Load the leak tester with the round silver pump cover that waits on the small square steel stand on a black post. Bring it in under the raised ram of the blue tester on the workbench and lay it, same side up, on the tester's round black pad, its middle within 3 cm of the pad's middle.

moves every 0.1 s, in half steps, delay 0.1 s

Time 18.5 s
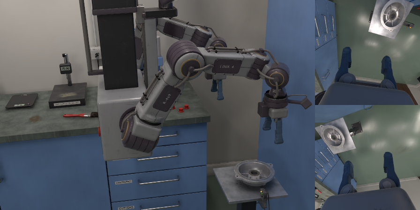C523 R577633493500600500512500401072e514569485 L550633579500600500512500401072e489564601

hold
R498520513504504500500
R496550533511510498463
R491582553520518498500
R489602569526522497500
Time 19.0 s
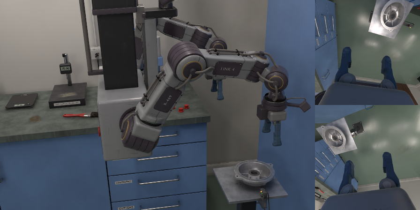C523 R577637496500600503509503400064e515570484 L550633579500600500512500401072e489564601

R487612577529526497500
R487618581530526496500
R485620582532528495500
R485620582532528495500
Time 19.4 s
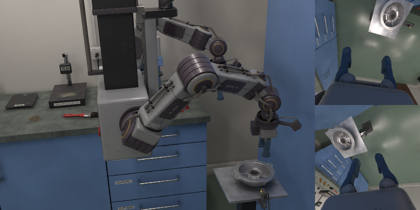C523 R575655508503599516496517401035e520576475 L550633579500600500512500401072e489564601

R488620580532528495500
R493622580532528495500
R497618575532526495500
R502612568530524496500
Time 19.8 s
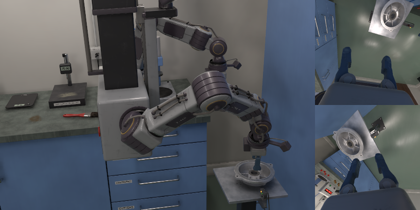C523 R574674520508595531483532407035e529586470 L550633579500600500512500401072e490564601

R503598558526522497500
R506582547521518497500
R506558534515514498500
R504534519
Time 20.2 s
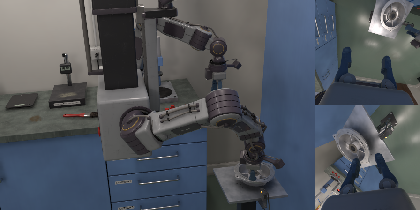C523 R575689529514590542473544414035e537598471 L550633579500600500512500401072e490564601

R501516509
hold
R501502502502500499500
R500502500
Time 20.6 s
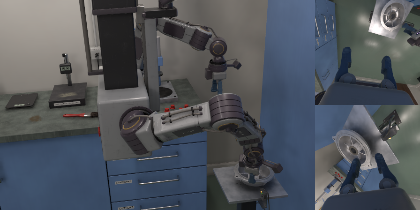C523 R575692531515589544471546416035e539602472 L550633579500600500512500401072e490564601

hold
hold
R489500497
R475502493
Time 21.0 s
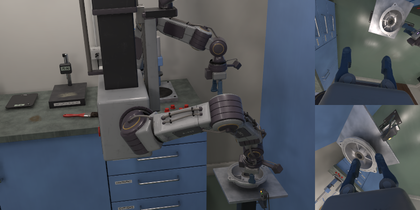C523 R575692531515588544471547417035e539602471 L550633579500600500512500401072e489564601

R464504493
R461506492
R467504496
hold
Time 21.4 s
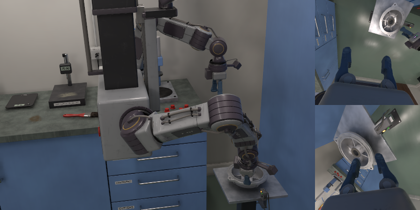C523 R570693530516588544471547417035e538601469 L550633579500600500512500401072e490564601

hold
R497500499
hold
hold
R503522510
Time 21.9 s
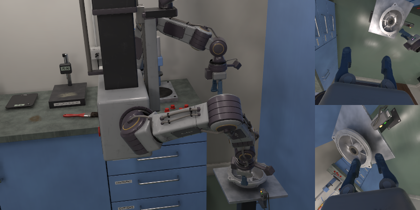C523 R568693530515588544471547417035e537601469 L550633579500600500512500401072e489564601

R505542520
R507556528
R506558531
R506552527
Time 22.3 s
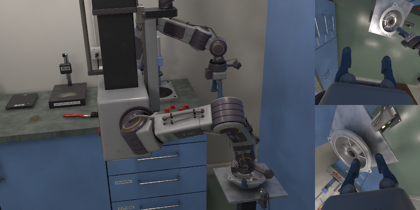C523 R569699533515588544471547417035e540604472 L550633579500600500512500401072e490564601

R507546524
R506536519
R506528515500500500465
R503518510
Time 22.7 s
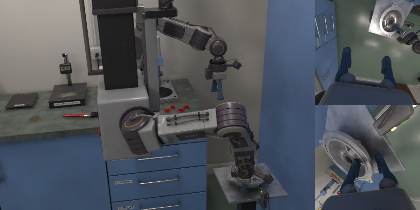C523 R570706536515588544471547416035e543610477 L550633579500600500512500401072e490564601

R503510505
hold
hold
hold
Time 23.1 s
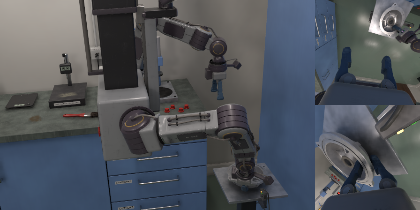C523 R570708537515588544471547416010e543612478 L550633579500600500512500401072e490564601

hold
hold
R499486503
R498474501501502497500
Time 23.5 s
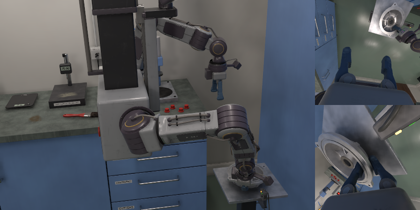C523 R570708537515589544471546416007e544613478 L550633578500600500512500401072e489564601

R496462500503512498500
R499452498505526497500
R499448498507534496500
R497442495507538496500e486474471
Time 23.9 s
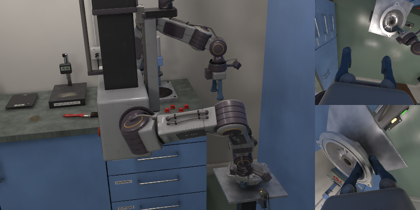C523 R570703537518589541464545418007e543609478 L550633579500600500512500401072e489564601

R497446495507538496500e487476473
R498450497507534496500e488480479
R499466498507524496500e491488489
Re495494491
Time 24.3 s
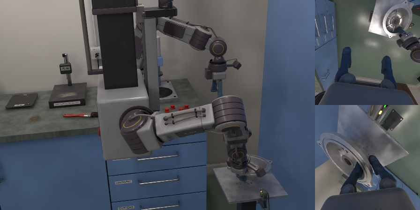C523 R569696536527589538449547428007e541605475 L550633579500600500512500401072e490563601

hold
hold
hold
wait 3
R503492501
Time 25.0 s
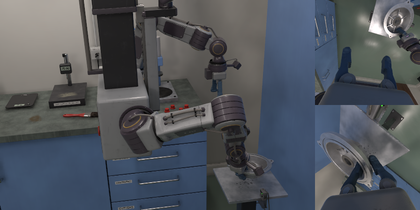C523 R569695536529588537447547430007e540604475 L550633579500600500512500401072e490563601

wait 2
B501502502
B502507507
B504514514
B506522521
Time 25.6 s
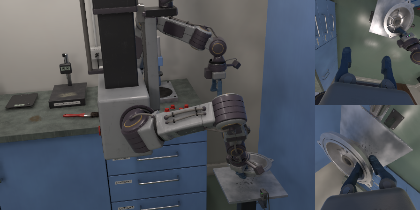C523 R569695539528588538448547429007e541604477 L549633581500600500513500401072e489563603

B509529528
R502494503505500497500 B511536535
R504492502507500496500 B512543542
B514549548
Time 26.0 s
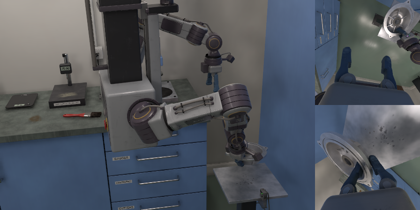C523 R572695562525588540454547425007e548604495 L548633602500600500522500402072e487563616

R499492503507500496500 B515555553
R501492502 B516559558
R499494503507500496500 B516563561
B517566564
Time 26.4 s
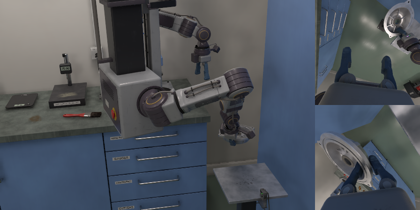C523 R570695604518588545467548419007e558604531 L541633640500600500537500407072e478563642

B518569567
R501492502505500497500 B518570569
B518571569
B518571568
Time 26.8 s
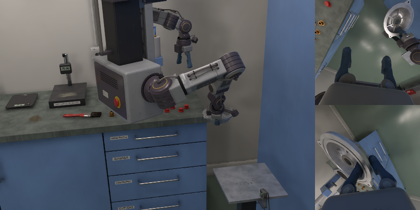C523 R560695654509587548484549414007e562604579 L523633683500600500555500417072e462563673

B518570567
B517567566
B516564564
B516561560
